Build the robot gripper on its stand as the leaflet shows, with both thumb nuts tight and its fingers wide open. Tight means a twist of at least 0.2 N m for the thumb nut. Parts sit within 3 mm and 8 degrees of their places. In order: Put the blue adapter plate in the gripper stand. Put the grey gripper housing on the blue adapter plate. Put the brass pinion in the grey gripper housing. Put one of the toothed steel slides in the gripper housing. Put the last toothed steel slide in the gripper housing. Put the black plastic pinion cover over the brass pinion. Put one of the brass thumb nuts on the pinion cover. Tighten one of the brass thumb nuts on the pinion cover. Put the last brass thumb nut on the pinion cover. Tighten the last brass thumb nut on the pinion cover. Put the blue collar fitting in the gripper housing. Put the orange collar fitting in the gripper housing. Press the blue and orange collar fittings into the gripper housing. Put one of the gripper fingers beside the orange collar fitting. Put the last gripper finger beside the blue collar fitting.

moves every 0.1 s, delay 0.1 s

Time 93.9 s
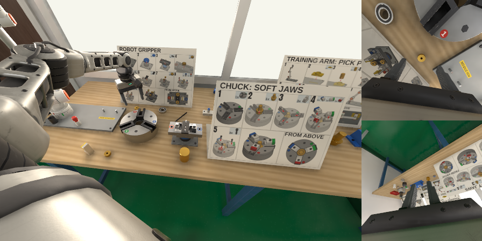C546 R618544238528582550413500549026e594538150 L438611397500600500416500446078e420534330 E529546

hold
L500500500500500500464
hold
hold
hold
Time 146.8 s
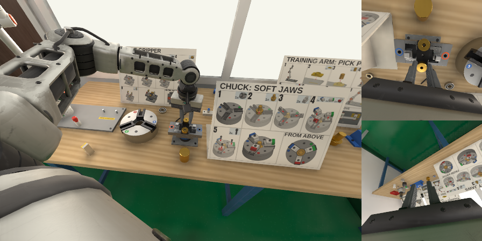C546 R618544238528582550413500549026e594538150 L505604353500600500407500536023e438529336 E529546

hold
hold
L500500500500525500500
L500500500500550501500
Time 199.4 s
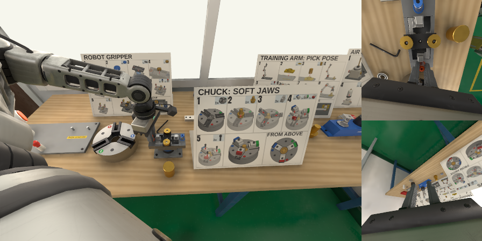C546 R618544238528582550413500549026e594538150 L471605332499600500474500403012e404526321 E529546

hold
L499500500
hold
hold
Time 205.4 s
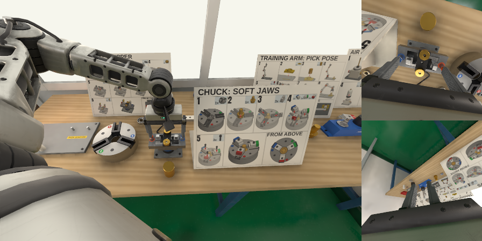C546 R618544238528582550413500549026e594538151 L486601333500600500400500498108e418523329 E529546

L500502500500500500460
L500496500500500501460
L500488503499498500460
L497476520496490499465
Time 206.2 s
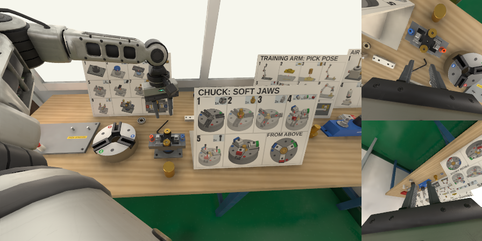C546 R618544238528582550413500549026e594538150 L483587350504599488406500466039e415521327 E529546

L532492547490469495500e538500517
L544505544492469493500
L549516543493470492500
L551523540494470491500
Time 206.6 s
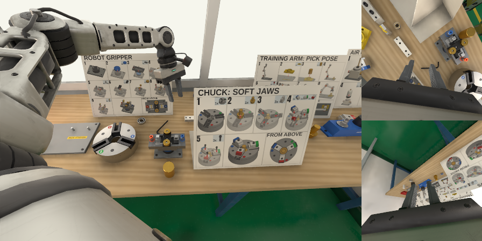C546 R618544238528582550413500549026e593538150 L497586371522595480431500427039e429521334 E529546

L553525535495468490500
L558525521497468489500e532521503
L562524508498468488500e523515501
L563523497498468488500e517512500
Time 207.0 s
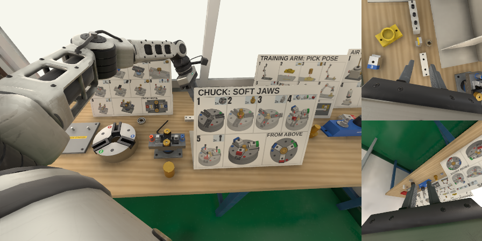C546 R618544238528582549413500549026e594538150 L522596383544589488472501404039e449531337 E529546

L558521491499471489500e515509500
L536513492500483493500
L513505496
hold
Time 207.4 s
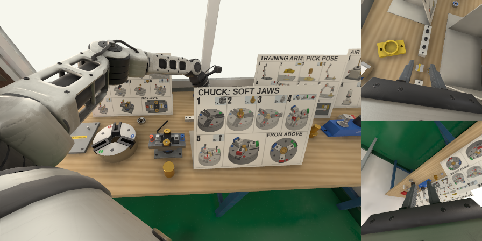C546 R618544238528582550413500549026e594538150 L541602381557582503506500400039e455535337 E529546

L500501498500500500500
hold
hold
hold
hold
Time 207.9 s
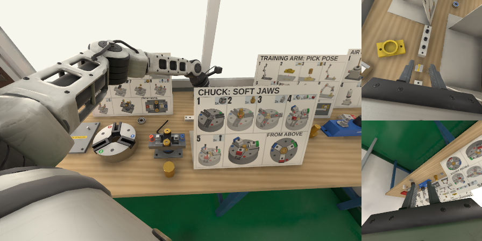C546 R618544238528582550413500549026e594538150 L541603380557582503506500400039e456535337 E529546

hold
L500501500
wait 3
L500507500501501500500
L500515500501502500500
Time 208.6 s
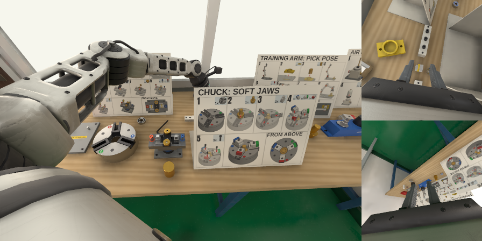C546 R618544238528582550413500549026e594538150 L541603380557582503506500400039e456535337 E529546

L500519499
L500520500
L500520500
L500519500
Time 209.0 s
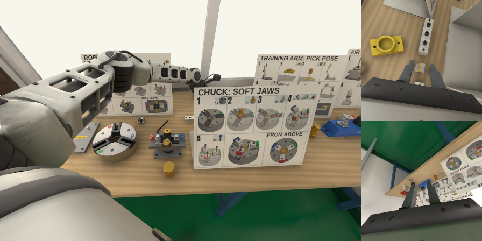C546 R618544238528582550413500549026e594538150 L541612380557582503504500400039e457540337 E529546

L500511500
hold
hold
hold
hold
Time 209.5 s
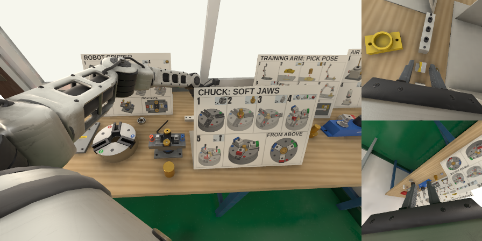C546 R618544238528582550413500549026e594538150 L541616380557582503504501400039e458544336 E529546

hold
L500500500500500500460
hold
hold
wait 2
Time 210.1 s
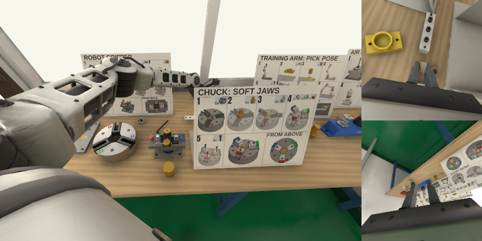C546 R618544238528582550413500549026e594538150 L541615380557582503504501400015e458544336 E529546

hold
L500497500
L498489500500501500500
L491470497500506500500
L483453493499512500500e477473504
L470450488499519500500e469474502
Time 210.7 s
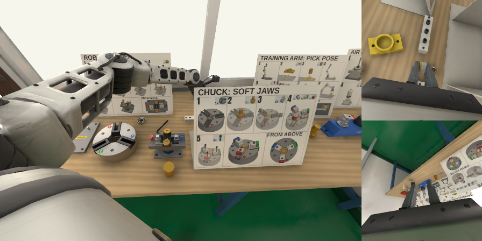C546 R618544238528582550413500549026e594538150 L540609379557582501500501400015e455540337 E529546

L460454483499525500500e465479499
L453458482500528500500
L451461481500531500500
L449464479499532500500
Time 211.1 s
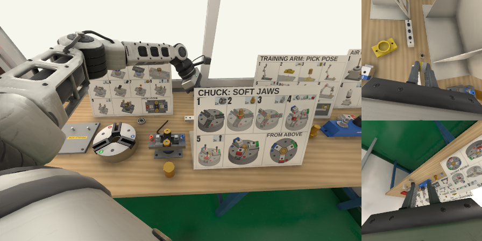C546 R618544238528582550413500549026e594538150 L523589373554582482467501406015e440530337 E529546

L450465476499533501500
L457468465499534501500
L464473453499535500500e480487493
L466483445499537500500
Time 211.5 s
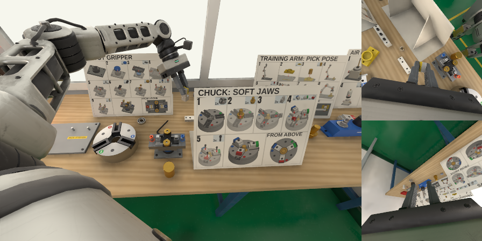C546 R618544238528582550413500549026e594538150 L503574362538582458426501433015e430526334 E529546

L467495443499537501500
L472517451499532501500
L478537462499526500500
L484549474499518500500e496513499
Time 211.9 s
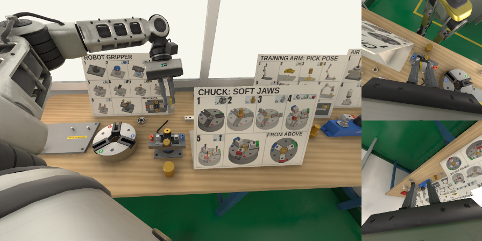C546 R618544238528582550413500549026e594538150 L489572339512583445402500479015e421524331 E529546

L489548484499511500500
L495529492500506500500
L499509497
hold
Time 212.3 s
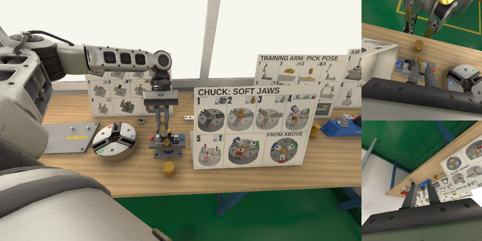C546 R618544238528582550413500549026e594538150 L484590331501582443400500498015e420530331 E529546

hold
hold
hold
L489500500
L480500500
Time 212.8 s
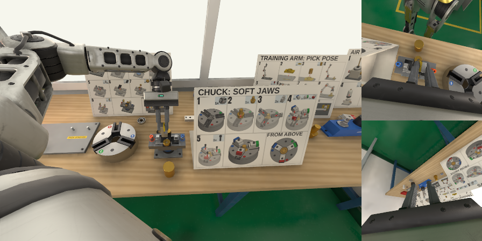C546 R618544238528582550413500549026e594538150 L484590331501582443400500498015e420530331 E529546

L482500500
L490500500
L497502500
L499504500
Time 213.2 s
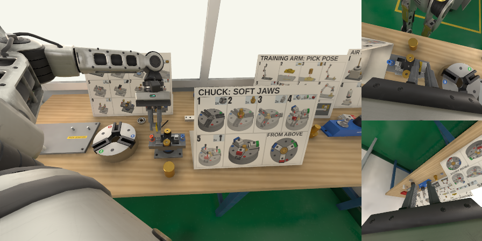C546 R618544238528582550413500549026e594538150 L477591331501582443400500498015e415530328 E529546

L500508500
L500510500
L500506500
hold
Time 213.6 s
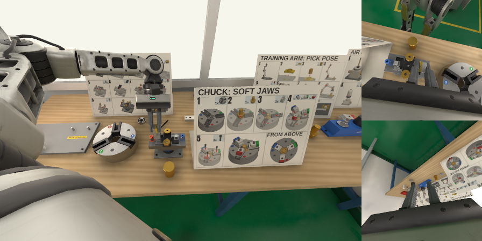C546 R618544238528582550413500549026e594538150 L477594331501582443400500498015e415531328 E529546

hold
L500504499
L500507499
L500508499
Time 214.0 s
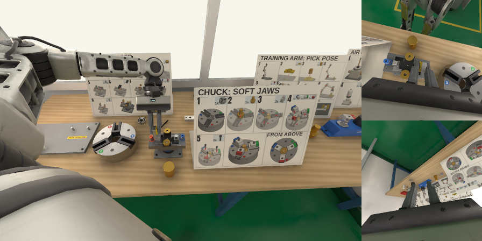C546 R618544238528582550413500549026e594538150 L476595331501582443400500498015e415531328 E529546

L500509498
L500509498
hold
L500505499
L500501500
L499500500
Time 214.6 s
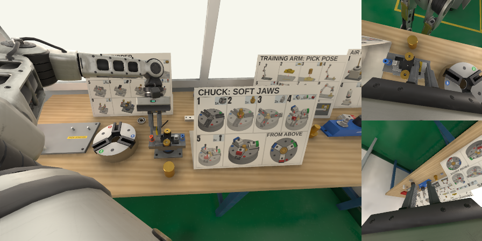C546 R618544238528582550413500549026e594538150 L477596331501582443400500498015e415532328 E529546

L498500500
hold
L498499500
L499498501
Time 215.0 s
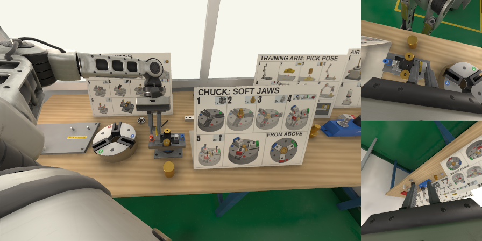C546 R618544238528582550413500549026e594538150 L476595331502582443400501498015e414532328 E529546

hold
hold
L499499500500500501525
L500500500
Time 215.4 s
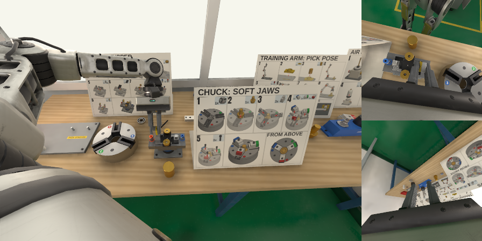C546 R618544238528582550413500549026e594538150 L476595331501582443400501498015e415532328 E529546

hold
L500499501
L500496500
L500490500
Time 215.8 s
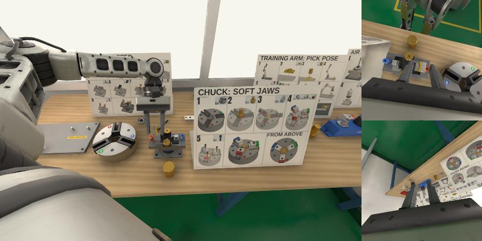C546 R618544238528582550413500549026e594538150 L476595331501582443400500498040e415532328 E529546

L500469500
L495450498501503500500e491482494
L475456491505515499500
L454474483508527499500
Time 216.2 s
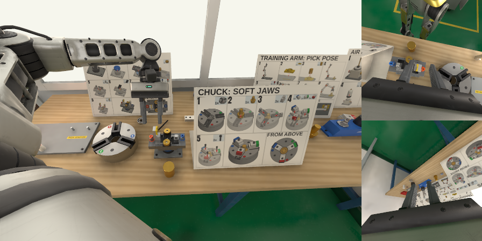C546 R618544238528582549413500549026e594538150 L474579330498584445400500503040e413527327 E529546

L444495480508532496500
L442511480507534492500
L442519479506535490500
L443522479506535490500
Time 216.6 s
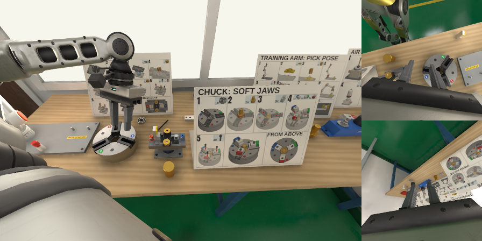C546 R618544238527582550413500549026e594538150 L450579322484591461413506550040e397528314 E529546

L444523479506534490500
L445524479506534490500
L446524479506534489500
L447523478506534489500e488488409
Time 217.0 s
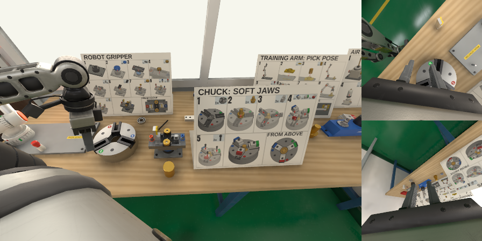C546 R618544238527582550413500549026e594538150 L425589313484596479451510587040e380533284 E529546

L448522478506534490500e501467416
L448521479506534490500e511454429
L450520481506533490500e516454447
L453518482506531491500e517459467
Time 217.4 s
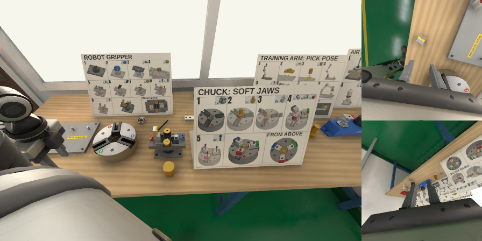C546 R618544238528582550413500549026e594538150 L402600304493600494502506600040e378522247 E529546

L468512487505521494500e512474485
L487504495
L498501500501502500500
hold
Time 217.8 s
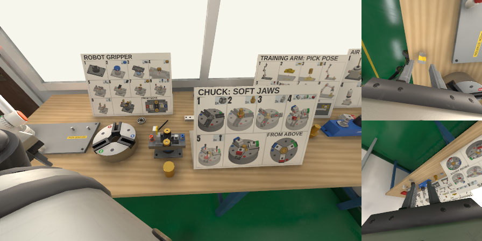C546 R618544238528582550413500549026e594538150 L391603299500600500526500597040e383510238 E529546

hold
L501505501500499500500e498497507
L501513500500498500500e497494515
L501518500499498500500e495498516
